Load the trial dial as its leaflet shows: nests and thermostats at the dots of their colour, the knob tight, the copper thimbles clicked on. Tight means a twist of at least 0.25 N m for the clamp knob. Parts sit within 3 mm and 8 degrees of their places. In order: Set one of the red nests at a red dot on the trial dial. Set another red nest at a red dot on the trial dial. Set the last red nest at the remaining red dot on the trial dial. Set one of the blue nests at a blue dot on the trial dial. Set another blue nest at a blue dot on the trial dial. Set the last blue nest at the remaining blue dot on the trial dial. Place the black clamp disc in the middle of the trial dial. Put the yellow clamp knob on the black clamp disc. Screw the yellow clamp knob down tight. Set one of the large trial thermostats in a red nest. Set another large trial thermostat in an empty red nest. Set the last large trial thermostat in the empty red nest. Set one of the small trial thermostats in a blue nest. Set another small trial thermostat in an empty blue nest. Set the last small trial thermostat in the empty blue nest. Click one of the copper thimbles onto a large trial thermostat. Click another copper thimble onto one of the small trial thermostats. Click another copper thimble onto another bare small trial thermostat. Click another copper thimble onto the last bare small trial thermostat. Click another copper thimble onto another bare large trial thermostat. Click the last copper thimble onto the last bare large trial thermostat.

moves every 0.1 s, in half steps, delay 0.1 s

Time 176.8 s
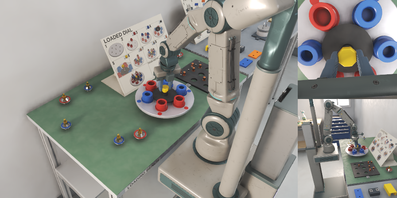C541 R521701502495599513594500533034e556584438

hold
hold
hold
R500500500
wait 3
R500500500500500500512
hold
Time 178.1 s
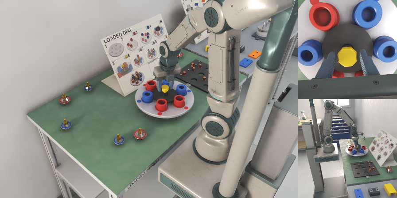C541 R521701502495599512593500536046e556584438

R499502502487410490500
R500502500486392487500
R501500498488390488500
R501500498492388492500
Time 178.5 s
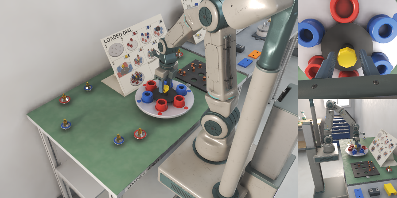C541 R521702502499600501549500587046e552585442

R500500500497388497500
R500500500500390500500
R500500500499390502500
R500500500499388502500
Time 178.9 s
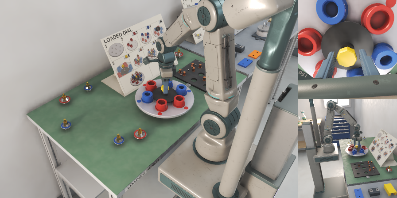C541 R521702502500600500473500596046e552585443

R500500500500388500500
R500500500500390500500
R500500500500402500500
R502500501499442502500
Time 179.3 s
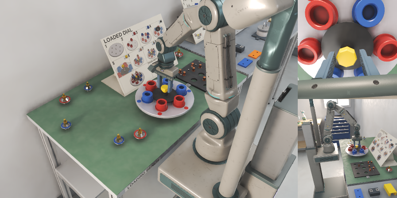C541 R521702502500600500414500551046e553585444

R500500500499478502500
hold
R500500500
R500500500500502500478
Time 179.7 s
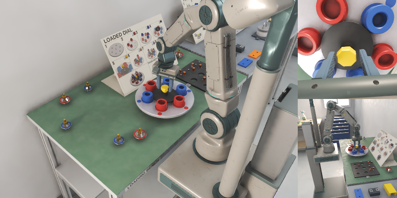C541 R521702502500600500410500543046e553585444

hold
hold
hold
R497500501502514501500
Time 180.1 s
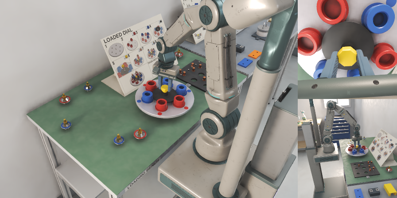C541 R521702502500600500410500543034e553585444

R497500501501556498500
R497500501501596498500
R497500501501616498500
R497500501501620498500
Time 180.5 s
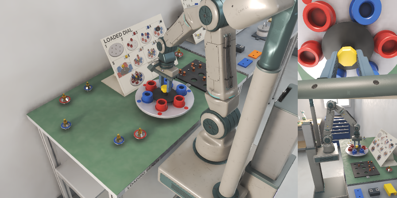C541 R521702502499600500446500584034e553585444

R497500501501620498500
R497500501501620498500
R497500501501620498500
R497500503500622496500
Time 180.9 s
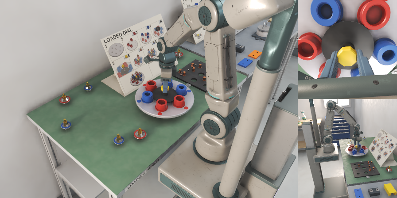C541 R522702501499600500526500597034e553585443

R497500503499622497500
R498500504501620498500
R498500504501620498500
R498500504501622498500
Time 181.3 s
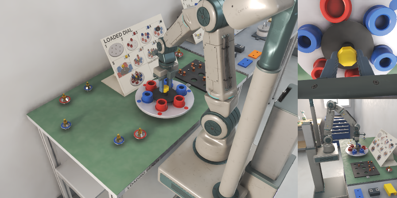C541 R521702501499600500589501545034e551585442

R498500504501622498500
R498500504501620498500e484502493
R498500504501620498500
R498500504499620497500
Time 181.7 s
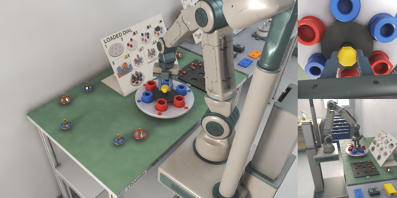C541 R521702501499600500593501463034e549585441

R498500504499622497500
R500500504499622497500
R501500503499620497500
R501500503499620497500
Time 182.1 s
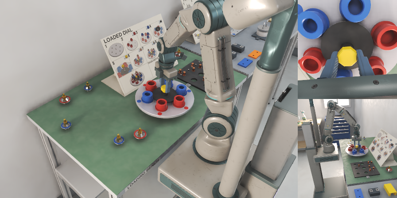C541 R521702501499600501535501406034e548585440

R501500503499622497500
R501500503499622497500
R501500503499620497500
R501500503499620497500
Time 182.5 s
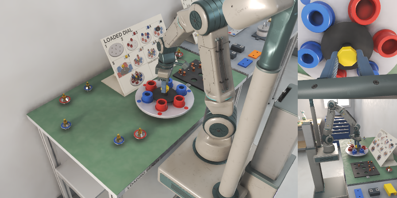C541 R521702502499600501453500412034e545586439

R502500501498620499500
R500500500498606499500e461508485
R500500500498564499500
hold
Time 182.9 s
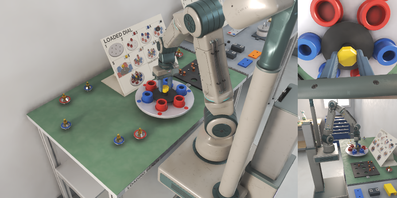C541 R521702502500600501407500462034e540587436

hold
R500498500498500499512
hold
R500500500498498499500
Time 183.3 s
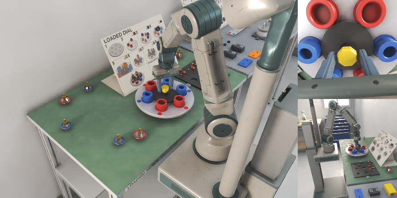C541 R521702502500600500407500464046e540587436

R500500500500466500500e492504499
R500500500500422500500
R500500500500390500500
R502500501497382501500
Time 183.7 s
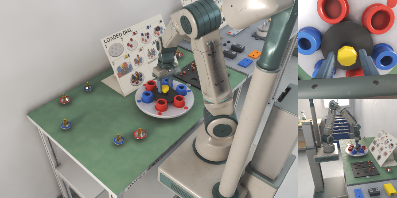C541 R521702502500600500433500426046e541586437

R502500501497380501500
R500500500499380502500
R500500500499380502500
R500500500500380500500
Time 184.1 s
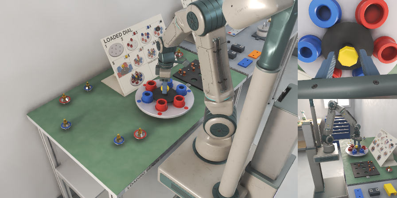C541 R521702502500600500511500401046e545586439

R500500500500380500500
R500500500499380502500
R500500500499382502500
R500500500499382502500
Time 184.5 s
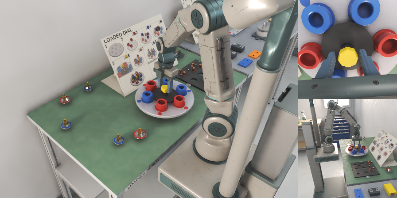C541 R521702502500600500582500442046e548585441

R501500498500380500500
R500500500500380500500
R500500500500380500500
R499500502500380500500
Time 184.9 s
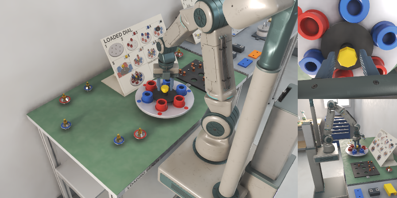C541 R521702502500600500597500523046e550585442

R500500500500380500500
R500500500497382501500
R500500500497382501500
R500500500500380500500
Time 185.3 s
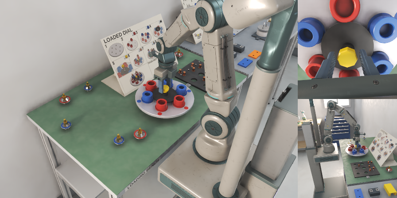C541 R521702502500600500548501588046e551585443

R500498500500380500500
R500498500500380500500
R500500500499380502500
R500502500499380502500
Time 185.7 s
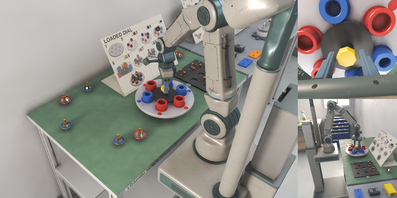C541 R521702502500600500466500594046e552585443

R500500500499382502500
R500500500500382500500
R500500500500414500500
R500500500500458500500
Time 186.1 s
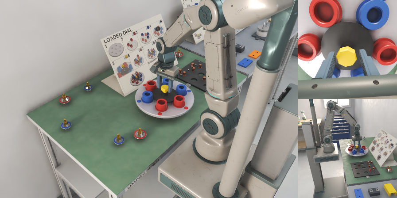C541 R521702502500600500410500544046e553585444

hold
hold
R500500500500502500478
hold
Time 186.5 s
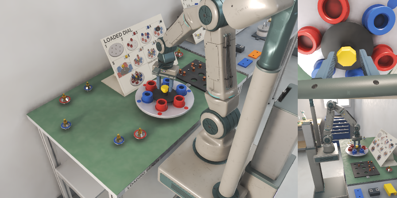C541 R521702502500600500408500540037e553585444

hold
hold
hold
R497500501502534501500
R499500502502580501500
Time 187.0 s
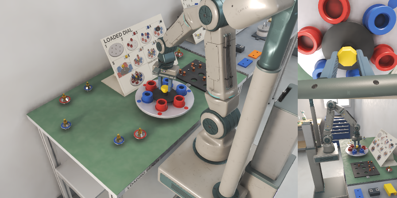C541 R521702502500600500409500541034e553585444

R497500501500610500500
R497500501501620498500
R497500501503622499500
R497500501501622498500
